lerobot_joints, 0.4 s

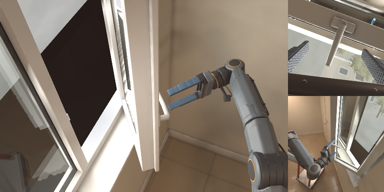R joints 108 40 61 79 108 -25, 48 -677 1475, 99 2 -13, 12 19 97, 128. Torso joints 771. Camera 360 -53 2431, -19 -57 -80, -93 36 -4
{"j1.pos": 108.4, "j2.pos": 39.5, "j3.pos": 61.2, "j4.pos": 78.5, "j5.pos": 107.7, "j6.pos": -24.8, "grip.pos": 100, "t1.pos": 771.1}

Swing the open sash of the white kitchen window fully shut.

{"j1.pos": 107.2, "j2.pos": 39.7, "j3.pos": 63.8, "j4.pos": 82.3, "j5.pos": 104.2, "j6.pos": -21.8, "grip.pos": 69, "t1.pos": 771.1}
